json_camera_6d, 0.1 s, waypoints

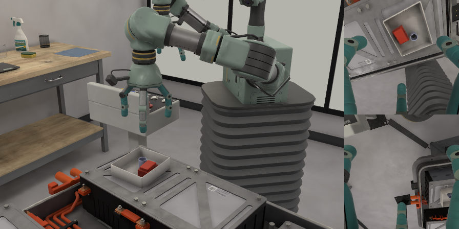R -37 -218 1395, 0 93 38, 16 37 -91, 142, tips 0 -82 147, 71 41 147, -71 41 147. L -71 6 1007, -1 93 38, -86 -20 47, 117, tips 0 67 147, 58 -33 147, -58 -33 147. Camera 681, 0 -93 -38
{"right": {"position": [-0.037, -0.218, 1.395], "rotation": [0.987, -0.063, 0.148, 0.161, 0.374, -0.913], "gripper": 0.142, "thumb": [0.000, -0.082, 0.147], "index": [0.071, 0.041, 0.147], "middle": [-0.071, 0.041, 0.147]}, "left": {"position": [-0.071, 0.006, 1.007], "rotation": [-0.510, 0.320, -0.798, -0.860, -0.200, 0.469], "gripper": 0.117, "thumb": [0.000, 0.067, 0.147], "index": [0.058, -0.033, 0.147], "middle": [-0.058, -0.033, 0.147]}}

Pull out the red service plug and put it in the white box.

{"right": {"position": [-0.038, -0.218, 1.395], "rotation": [0.987, -0.063, 0.148, 0.161, 0.373, -0.914], "gripper": 0.142, "thumb": [0.000, -0.082, 0.147], "index": [0.071, 0.041, 0.147], "middle": [-0.071, 0.041, 0.147]}, "left": {"position": [-0.065, -0.012, 0.995], "rotation": [-0.515, 0.324, -0.794, -0.857, -0.190, 0.479], "gripper": 0.130, "thumb": [0.000, 0.072, 0.146], "index": [0.062, -0.036, 0.146], "middle": [-0.062, -0.036, 0.146]}}
